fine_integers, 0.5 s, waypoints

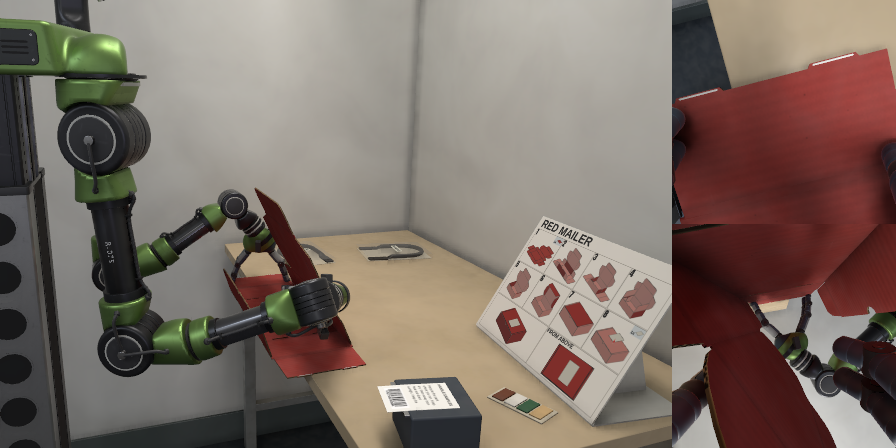R 465 -138 103, -7 96 -27, -100 -4 9, 71, tips 0 -47 145, 12 41 146, -12 41 146. L 447 246 17, 4 20 -98, 95 -32 -2, 126, tips 0 76 144, 12 -74 147, -12 -75 146. Base. Camera 104 -1275 553, 34 91 -24, 94 -35 2
46481,-13812,10309,-14174,14510,11661,7057,0,-4679,14531,1151,4067,14649,-1152,4108,14647,44744,24587,1674,-24295,-17473,-2336,12610,0,7618,14437,1151,-7359,14671,-1151,-7495,14611,0,0,0

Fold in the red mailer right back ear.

44532,-14059,9088,-14220,14377,11502,6455,0,-4013,14589,1151,4091,14586,-1152,4118,14639,44611,24667,369,-24144,-17685,-2340,11796,0,6721,14850,1151,-7334,14693,-1151,-5596,15211,-8,0,0
